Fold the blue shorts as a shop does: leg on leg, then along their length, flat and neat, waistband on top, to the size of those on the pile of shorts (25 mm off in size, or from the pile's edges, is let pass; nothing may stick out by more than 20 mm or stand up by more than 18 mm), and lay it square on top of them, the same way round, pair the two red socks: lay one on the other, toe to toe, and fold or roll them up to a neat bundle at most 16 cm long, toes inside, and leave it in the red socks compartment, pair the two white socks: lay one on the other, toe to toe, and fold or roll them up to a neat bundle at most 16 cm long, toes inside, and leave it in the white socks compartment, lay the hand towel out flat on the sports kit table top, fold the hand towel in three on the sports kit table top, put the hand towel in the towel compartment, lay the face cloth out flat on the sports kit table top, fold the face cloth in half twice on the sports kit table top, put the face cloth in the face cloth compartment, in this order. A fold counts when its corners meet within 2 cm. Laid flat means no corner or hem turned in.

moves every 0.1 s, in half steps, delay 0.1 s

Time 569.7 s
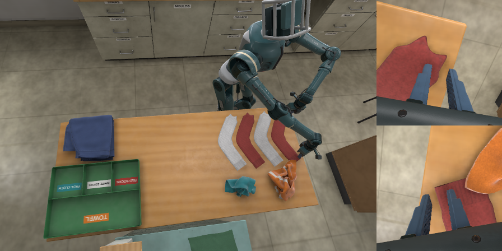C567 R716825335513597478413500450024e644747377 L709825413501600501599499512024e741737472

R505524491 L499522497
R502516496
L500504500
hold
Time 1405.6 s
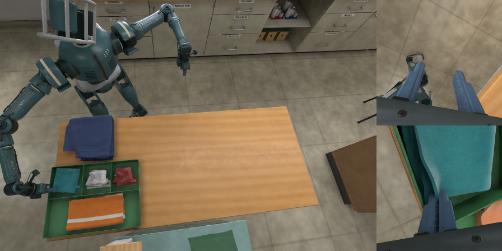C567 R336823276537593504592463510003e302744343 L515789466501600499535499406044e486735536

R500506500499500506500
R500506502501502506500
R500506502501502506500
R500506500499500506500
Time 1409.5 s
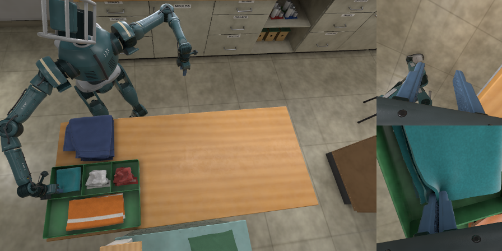C567 R343826275524597505595476520003e308745339 L515789466501600499535499406044e486735536

R502498502504500485500
R500494502505502477500
R502488500504502473500
R502486500504502471500
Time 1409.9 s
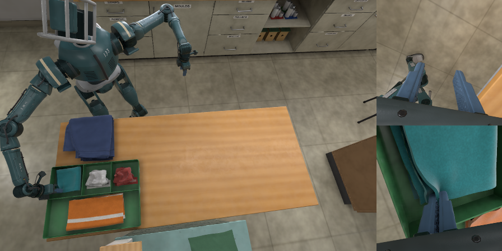C567 R343825275535594507592465518003e307746340 L515789466501600499535499406044e486735536

R502484500505502469500
R502486500505502469500
R502486500506502471500
R502486502506504471500
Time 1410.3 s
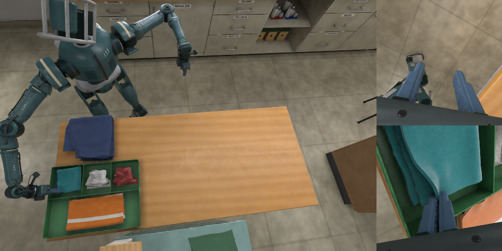C567 R344822275554584509582445515003e307748340 L515789466501600499535499406044e486735536

R502484502505504469500
R502484502504504469500
R504484501504502471500
R502482502506502471500
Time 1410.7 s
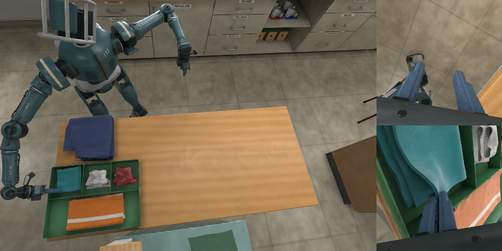C567 R344818275571569510569428511003e309752340 L515789466501600499535499406044e486735536

R502482502506504471500
R503484504504504475500
R505488503503502481500
hold
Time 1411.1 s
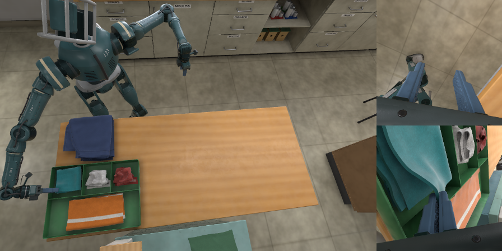C567 R344815275583554510554416507003e316758339 L515789466501600499535499406044e486735536

hold
hold
hold
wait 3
Re497506507
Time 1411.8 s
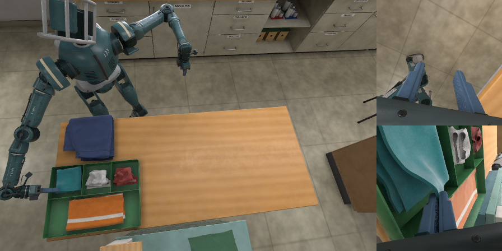C567 R345815276584553510552415507003e319760338 L515789466501600499535499406044e486735536

hold
Re499508506
hold
R500500502
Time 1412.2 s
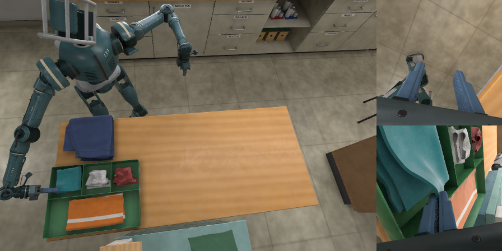C567 R345814275585553510552415507003e319761339 L515789466501600499535499406044e486736536

Re504502501
hold
hold
hold
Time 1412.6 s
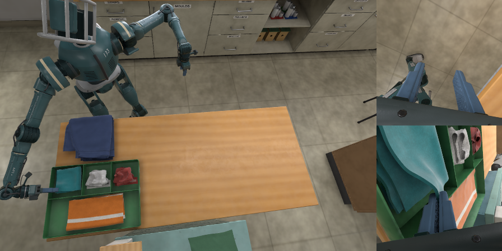C567 R345814276585552510552415507003e319761339 L515789466501600499535499406044e486735536

hold
R502496500499500496500
R502492502501502490500
R503492504
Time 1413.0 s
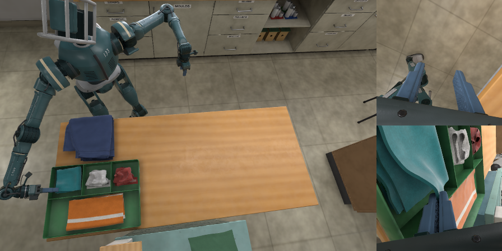C567 R345814276585551510551414507003e319761339 L515789466501600499535499406044e486736536

hold
R500498500500500498500
R500500500
hold
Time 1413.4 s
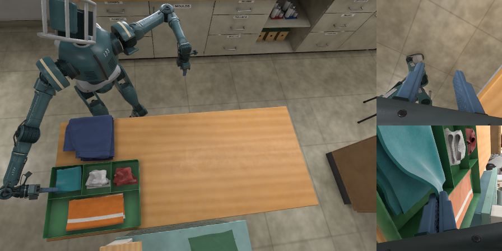C567 R345813276587549510548413506003e319761339 L515789466501600499535499406044e486736536

hold
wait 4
R500502498501500504500e480512515
R500504500499500510500e455520527
R498504502500500514500
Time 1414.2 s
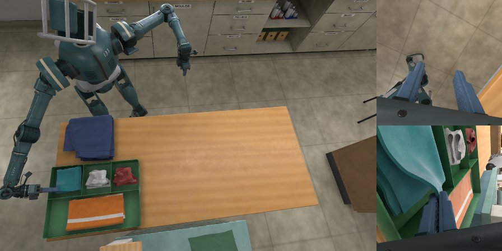C567 R345814276586549509549413506003e318762340 L515789466501600499535499406044e486736536

R498504502498502516500
R496510501498500514500
R494516499498500512500
R493520495498500512500
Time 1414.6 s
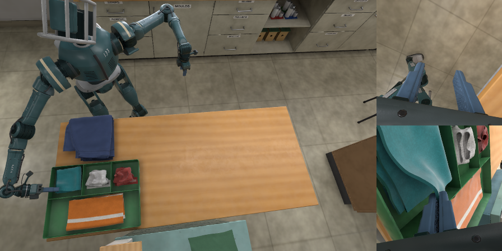C567 R345815276580559509559419507003e310764344 L515789466501600499535499406044e486736536

R493520497498498512500
R494518499500498512500
R494518499500498512500
R495518497498498512500
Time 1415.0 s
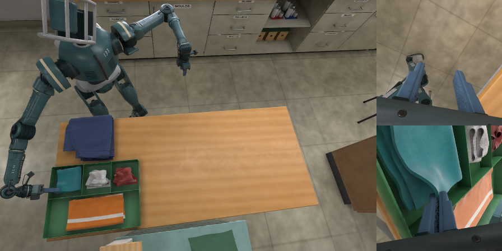C567 R343819276575565509565424508003e311764344 L515789466501600499535499406044e486736536

R495518497498498510500
R495514497499498508500
R498508498499500506500
R500504500
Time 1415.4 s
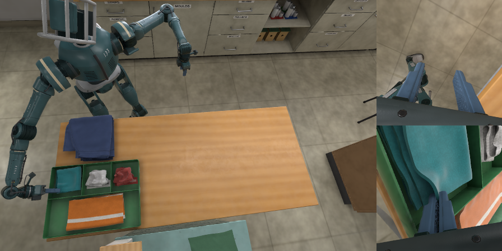C567 R342822275570571509570429510003e312764343 L515789466501600499535499406044e486736536

R500502500500500502500
R500500498
hold
hold
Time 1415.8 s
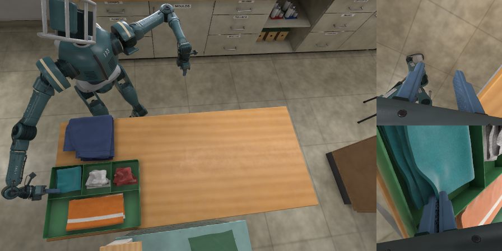C567 R342823275569572509571431510003e312764343 L515789466501600499535499406044e486736536

R500500500500500500515
R500500500500500500511
hold
hold
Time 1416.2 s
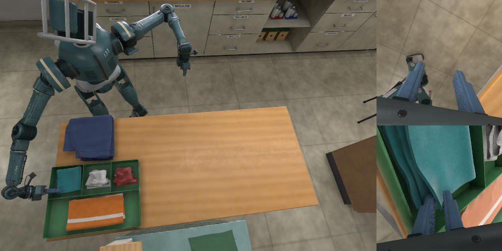C567 R342823275569572509571430510014e313764343 L515789466501600499535499406044e486736536

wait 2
R496496501
R492492499
R488486498498500502500
R483482496499500504500
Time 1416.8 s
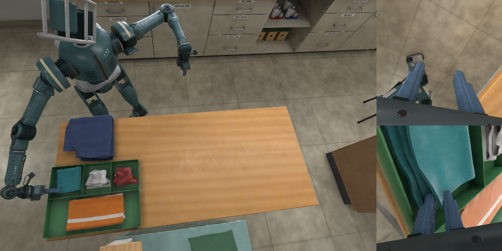C567 R341822275569572509571431510014e312763343 L515789466501600499535499406044e486736536

R482480499499500506500
R484480498499500506500
R486482498498500512500
R488482498499500518500
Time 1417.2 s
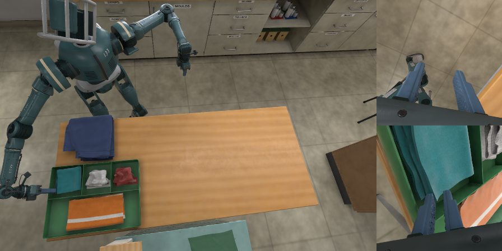C567 R338818274565575508575434511014e308761344 L515789466501600499535499406044e486736536

R488484500497500523500
R490484498496502527500
R492484497496502529500
R495486495496500529500
